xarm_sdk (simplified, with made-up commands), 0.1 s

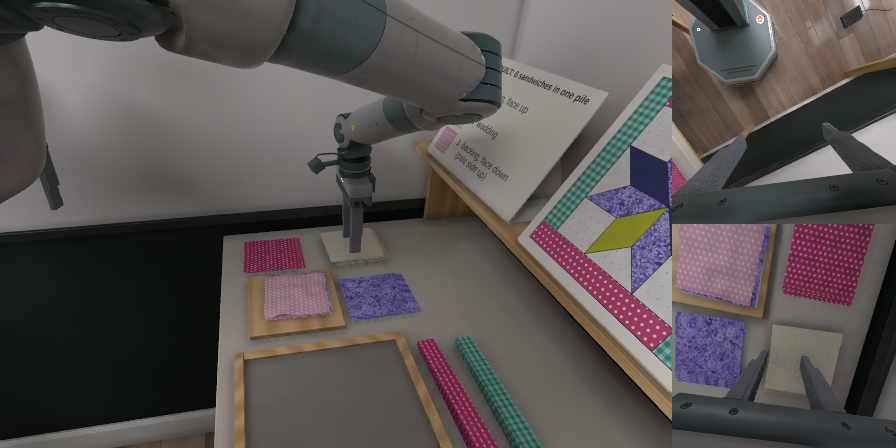R 631 -347 50, 0 0 -100, 93 37 0, 54. L 443 276 193, 0 0 -100, 0 100 0, 128. Base. Camera -222 -438 598, 85 13 -51, 15 -99 1
right.set_servo_cartesian([630.6, -346.8, 50.3, -179.8, -0.1, 111.5])
right.set_gripper_position(362)
left.set_servo_cartesian([443.1, 276.3, 193.4, 180.0, -0.1, -180.0])
left.set_gripper_position(850)
base.move(0.0, 0.0, 0.0)

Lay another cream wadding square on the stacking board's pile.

right.set_servo_cartesian([640.1, -354.7, 32.5, -180.1, 0.3, 111.4])
left.set_servo_cartesian([442.9, 276.4, 193.4, 180.0, 0.0, -180.0])
